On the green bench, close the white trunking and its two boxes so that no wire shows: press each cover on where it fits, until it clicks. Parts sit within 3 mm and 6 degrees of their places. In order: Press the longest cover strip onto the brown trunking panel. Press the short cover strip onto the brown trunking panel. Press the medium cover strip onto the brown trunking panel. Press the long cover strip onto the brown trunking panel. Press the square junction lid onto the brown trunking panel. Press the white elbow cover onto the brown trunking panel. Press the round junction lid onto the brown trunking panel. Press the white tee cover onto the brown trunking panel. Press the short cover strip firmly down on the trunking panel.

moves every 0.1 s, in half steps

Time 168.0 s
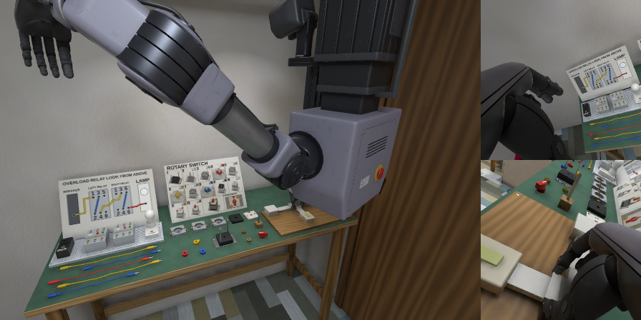C521 R578676535505598482405499468018t515524624i522568625m505545563r488543556l472540551e646618492 L404502386500600500566500425096t515512623i526395624m505394625r484394622l460398603e474498333

R500504502
R500504502
R500504502
hold
Rt502521494
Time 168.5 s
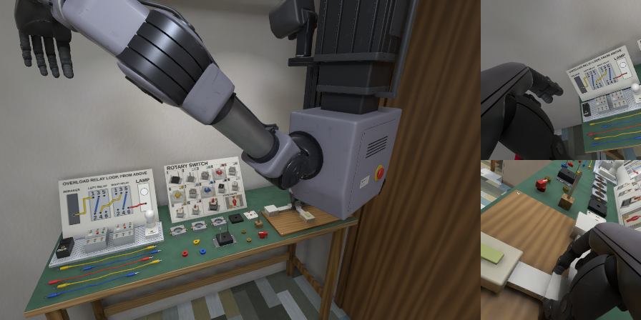C521 R578676535505598482405499468018t515524624i522568625m505545563r488543556l472540551e646619492 L404502386500600500566500425096t515512623i526395624m505394625r484394622l460398603e474498333

hold
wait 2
R500502500498500500500
R500504500
R500504500
hold
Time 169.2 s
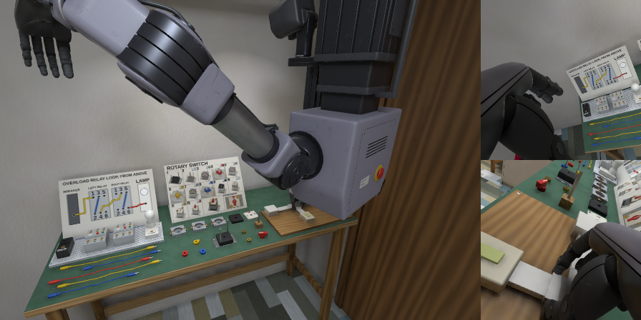C521 R578677535505598481405499468017t514524624i522568625m505545563r488543556l472540551e645619491 L404502386500600500566500425096t515512623i526395624m505394625r484394622l460398603e474498333

R500502500498500500500
R500504500
R500504500
R500504500
R500506500
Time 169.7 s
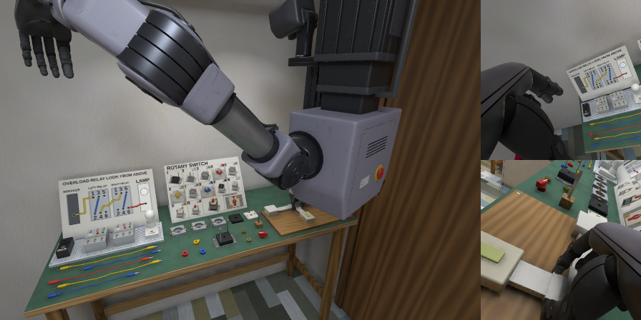C521 R578678535505598480405498468017t514525624i522568625m505545563r488543556l472540551e645619491 L404502386500600500566500425096t515512623i526395624m505394625r484394622l460398603e474497333

R498506500
R498508500
R498510500
hold
R498500500
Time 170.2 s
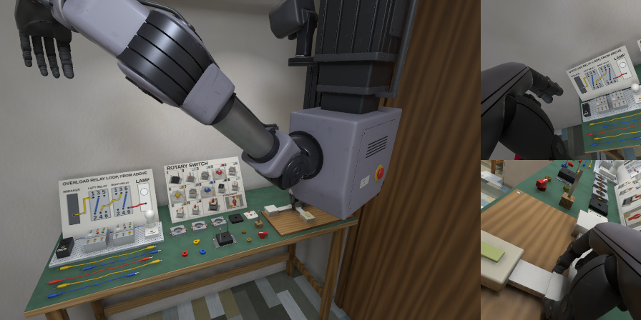C521 R578678535505598480405498468018t515524624i522568625m505545563r488543556l472540551e644620491 L404502386500600500566500425096t515512623i526395624m505394625r484394622l460398603e474498333

hold
hold
R498502500
hold
Rt504522494
hold
R498500500
hold
R500500500
hold
R500498500
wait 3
R498496500
hold
R500500500
hold
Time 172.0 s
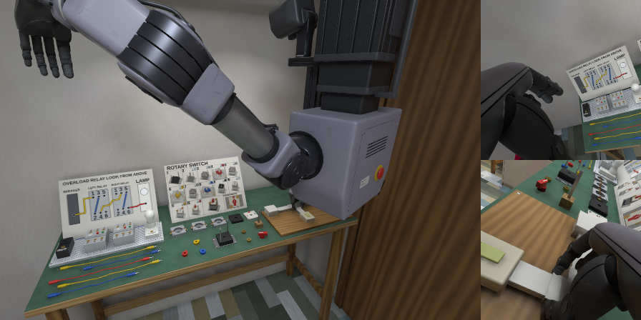C521 R578677535505598480405498468018t514524624i522568625m505545563r488543556l472540551e645619491 L404502386500600500566500425096t515512623i526395624m505394625r484394622l460398603e474497333

hold
hold
hold
hold
hold
R500498500
R500496500
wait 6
Rt503511497i499489497
R500500500t501500500i500499500
Rt500499500i500501500
hold
Rt500499500i500501500
Ri500501500
Rt500495500i500505500m500500501r500500501
Rt501495500i501505500m500499505r500498505l500499504
Rt501496500m500499506r500499505l501498506
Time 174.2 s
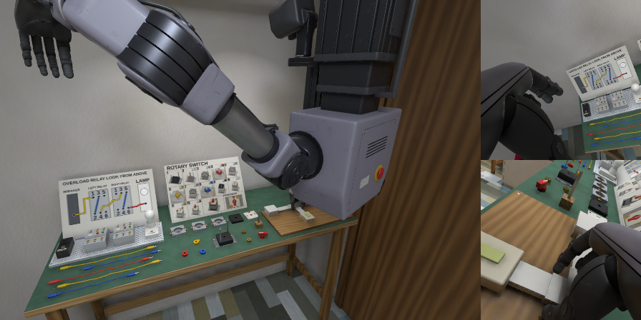C521 R578677535505598480405498468027t515518624i523574626m505545565r488541558l472539552e645619491 L404502386500600500566500425096t515512623i526395624m505394625r484394622l460398603e474498333

Rm500500506r500499505l501498507
Rm500500506r500499505
Rm500499505r500499505l500500503
Rm500499504l500500502
R502500496500498500500
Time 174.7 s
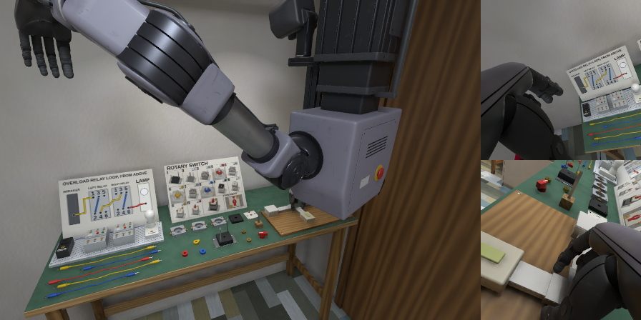C521 R578677535505598480405498468028t515517624i523575626m505544573r489540565l473538559e645619491 L404502386500600500566500425096t515512623i526395624m505394625r484394622l460398603e474498333

R505500490r500500501
R509500481502496500500t500501500
R512500475504496500500
R510502473506496500500
R510502473504496500500
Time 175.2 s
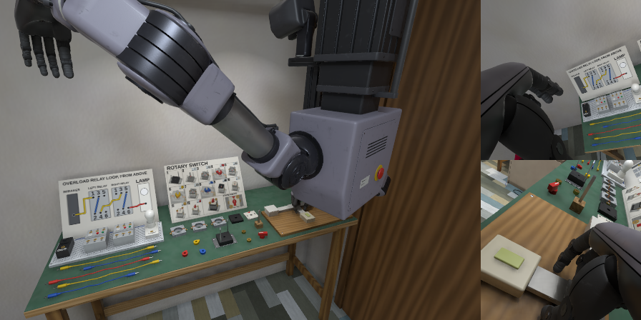C521 R581678529506598484407500464027t515517624i523575626m505544574r489540566l473538559e650618489 L404502386500600500566500425096t515512623i526395624m505394625r484394622l460398603e474498333

R506500477502496500500
R505500486502498500500
R501500492
hold
R500500500
hold
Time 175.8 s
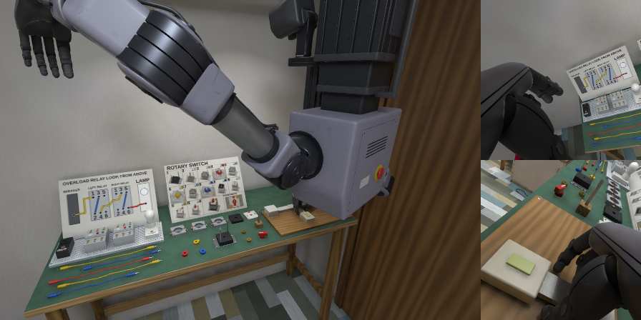C521 R581678527506599485407500463027t515517624i523575626m505544574r489540566l473538559e653617487 L404502386500600500566500425096t515512623i526395624m505394625r484394622l460398603e474498333

Rt500502500i500498500
Rt500505500i500495500
hold
Rt500504500i500495500
Rt500504500i500495500
Ri500495500
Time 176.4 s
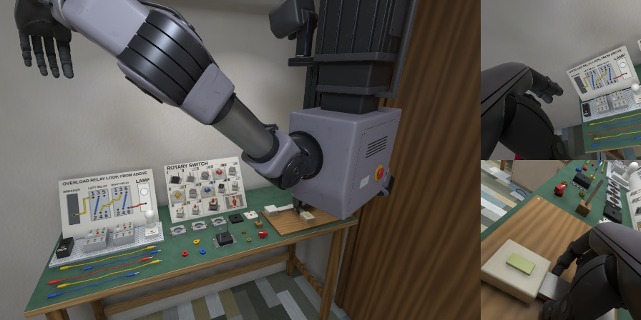C521 R581678527506599485407500463018t515523624i522568626m505544574r489540566l473538559e653617487 L404502386500600500566500425096t515512623i526395624m505394625r484394622l460398603e474498333

Rt500504500i500495500
Rt500504500i500499500
Rt500502500i500496499
Rt500507498i499491497m500500498r500500498l500500498
Rt501512497i499485496m500500497r500500497
Rt501514496i499485495m500500497l500500497
Rm500500497r500500497
Ri499485495m500500497r500500497l500500498
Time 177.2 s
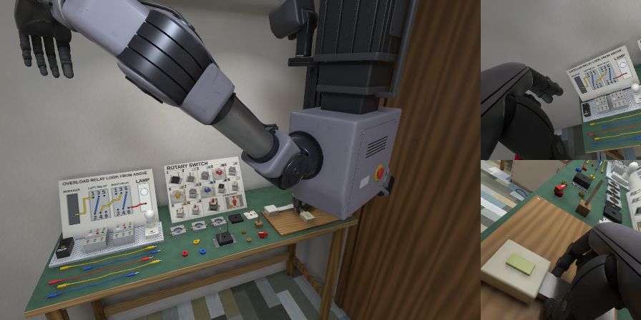C521 R581678527506599485407500463014t515526624i522565625m505544571r489540563l473538557e653617487 L404502386500600500566500425096t515512623i526395624m505394625r484394622l460398603e474498333

R502500500500498500500m500500497l500500498
Rm500500497r500500497l500500498
hold
Rt502514497m500500497r500501497l500501498
hold
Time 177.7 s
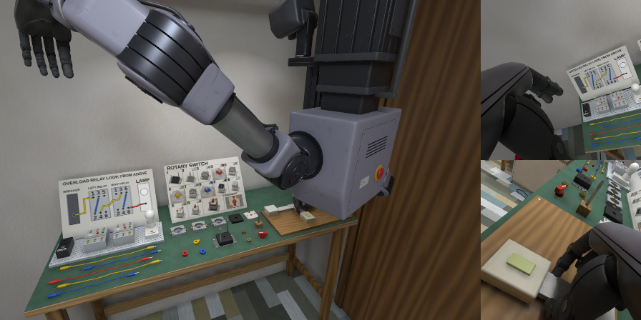C521 R581678527506599485407500463014t515526624i522565625m505544566r488541559l473538554e653617487 L404502386500600500566500425096t515512623i526395624m505394625r484394622l460398603e474498333

R500498502m500500497r500501498l500501498
hold
hold
Rm500501499r500501499l500501499
hold
hold
hold
hold
hold
R500496502
hold
R500496502
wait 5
R500498502t500507498i499493498
R500500502t499500500i500499500
Rt500499500i500501500
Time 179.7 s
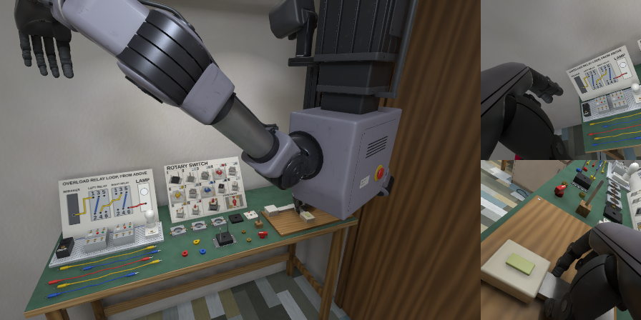C521 R581678527506599485407500463016t515525624i522567626m505545563r488542556l472540551e652617487 L404502386500600500566500425096t515512623i526395624m505394625r484394622l460398603e474497333

Rt500499500
Rt500499500i500501500
Rt500499500
Rt500496500i500505500m500500501
Rt500493500i501508500m500499505r500498505l500499504
Rt500494500m500500506r500497506
Ri500504500m500500506r500498507l500499505
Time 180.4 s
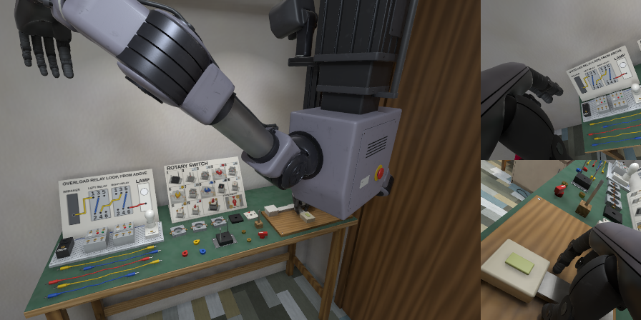C521 R581677527506599485407500462026t515518624i523575626m505544567r489540560l473539554e652617487 L404502386500600500566500425096t515512623i526395624m505394625r484394622l460398603e474498333

Rm500500506r500500505l500499504
R500498498m500499505r500500504l500499504
R500490500t500496500i500503500
R500482500t500493500i500507500m500500502
R500468502502502500500t500490500i501510500
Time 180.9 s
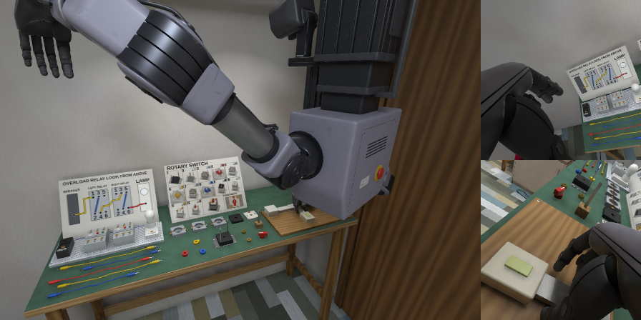C521 R581675527506599485407500462032t515514624i523578626m505543573r489540566l473538559e654615488 L404502386500600500566500425096t515512623i526395624m505394625r484394622l460398603e474498333

R500460500502504500500t500490500i501510500
R496456498506508502500
R488458499510512505500
R484462497514516505500
R482466497516518505500
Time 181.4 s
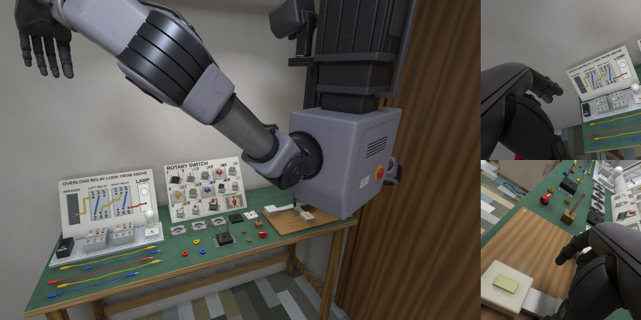C521 R579664527503600492404501471047t515504624i524588626m505544574r489540566l473538559e663605491 L404502386500600500566500425096t515512623i526395624m505394625r484394622l460398603e474498333

R484470495514516505500
R490478497510512505500
R494488498
hold
hold
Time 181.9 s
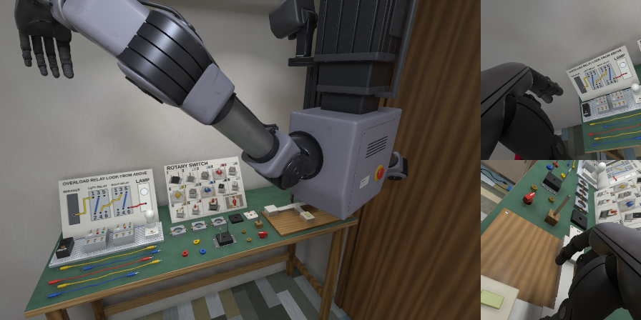C521 R576660527500600500402500480047t515504624i524588626m505544574r489540566l473538559e667600491 L404502386500600500566500425096t515512623i526395624m505394625r484394622l460398603e474498333

hold
hold
hold
hold
hold
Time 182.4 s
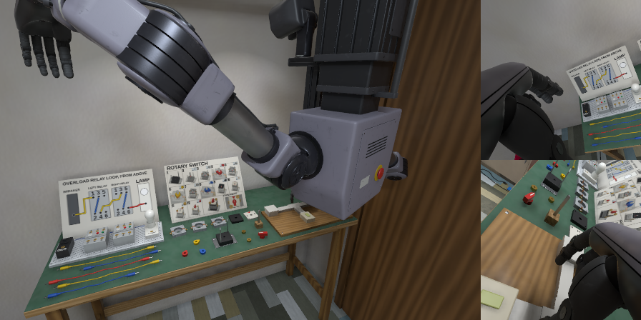C521 R576660527500600500402500480047t515504624i524588626m505544574r489540566l473538559e667600491 L404502386500600500566500425096t515512623i526395624m505394625r484394622l460398603e474498333

hold
hold
hold
hold
hold
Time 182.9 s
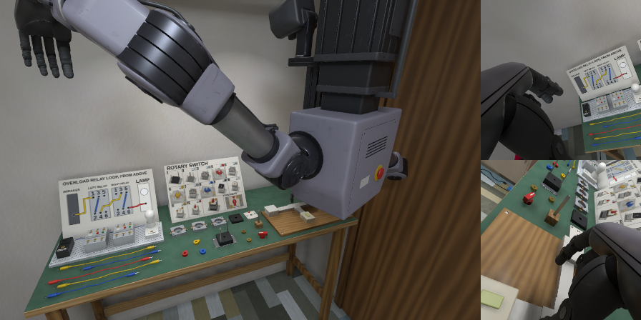C521 R576660527500600500402500480047t515504624i524588626m505544574r489540566l473538559e667600491 L404502386500600500566500425096t515512623i526395624m505394625r484394622l460398603e474498333

done
